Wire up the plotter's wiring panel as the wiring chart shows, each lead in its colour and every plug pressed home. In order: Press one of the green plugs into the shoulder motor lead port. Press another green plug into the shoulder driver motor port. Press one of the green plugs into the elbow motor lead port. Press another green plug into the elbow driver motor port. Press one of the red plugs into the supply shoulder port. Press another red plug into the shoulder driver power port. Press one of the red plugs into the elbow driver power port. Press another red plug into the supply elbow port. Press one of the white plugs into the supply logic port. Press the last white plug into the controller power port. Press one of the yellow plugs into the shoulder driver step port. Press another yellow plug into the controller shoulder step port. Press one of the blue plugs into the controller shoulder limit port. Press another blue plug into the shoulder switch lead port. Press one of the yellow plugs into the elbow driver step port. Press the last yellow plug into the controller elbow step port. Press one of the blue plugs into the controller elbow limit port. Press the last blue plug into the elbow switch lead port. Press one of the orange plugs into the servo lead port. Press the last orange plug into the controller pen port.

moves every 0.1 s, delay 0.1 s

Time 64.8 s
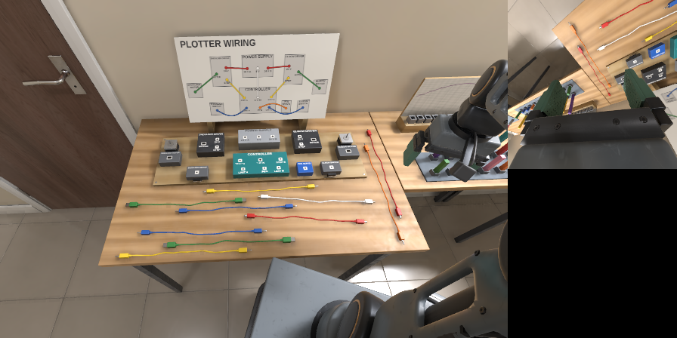C556 R596609327501600501405500531094e554535257 E518555

hold
B500500497
B500500490
B499500480
B498500468
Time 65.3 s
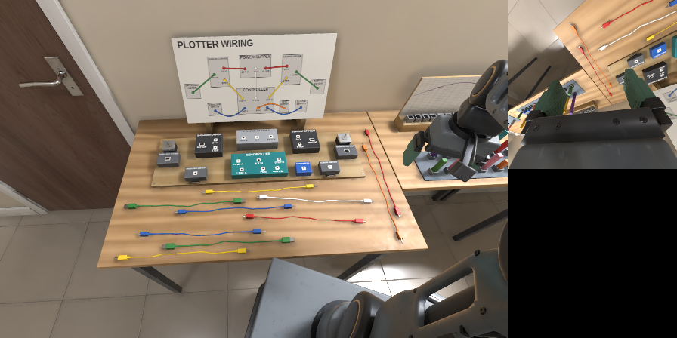C556 R596609327501600501405500531094e554535257 E518555

R501500499 B498500458
B498500450
B498500443
B497500436
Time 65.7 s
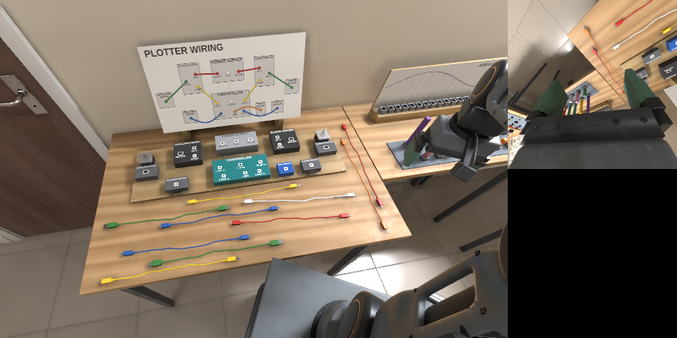C556 R597609327501600501405500531094e554535257 E518555

B497500430
B496500425
B496500420
B496500418
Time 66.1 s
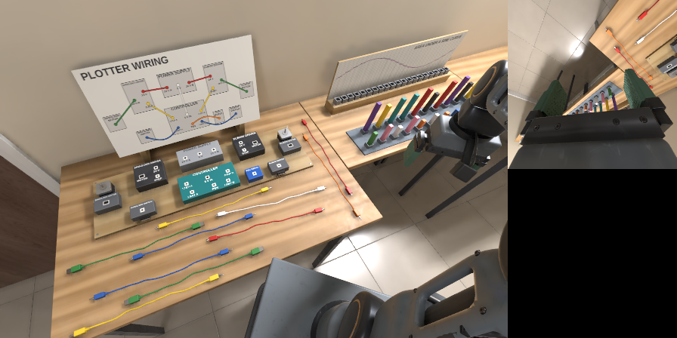C556 R597609327501600501405500531094e554535257 E518555

R501500500 B497500417
B497500417
B496500419
B496500422
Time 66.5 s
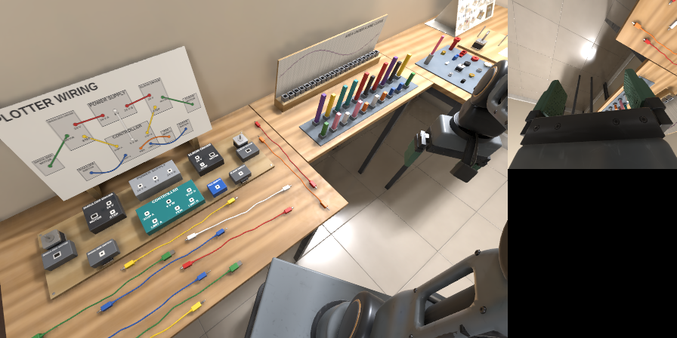C556 R597609327500600501405500531094e554535257 E518555

B497500425
B497500431
B497500438
B497500446
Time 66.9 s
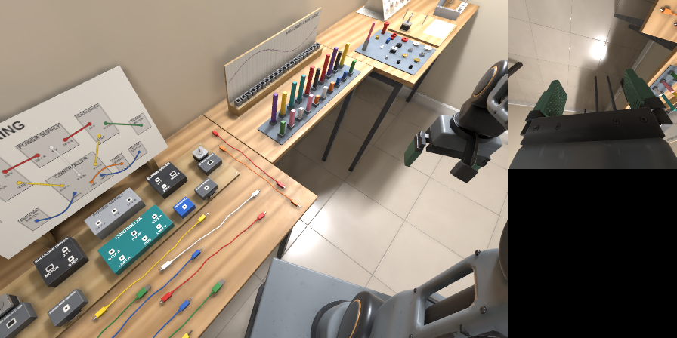C556 R597609327500600501405500531094e554535257 E518555

R499500500 B498500454
B498500464
B499500473
B499500483
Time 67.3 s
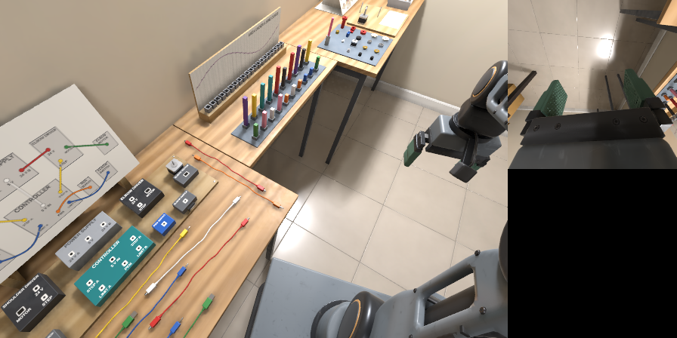C556 R597609327500600501405500531094e554535257 E518555

R499500501 B498500494
B491500507
B477500523
R499499499 B461499537
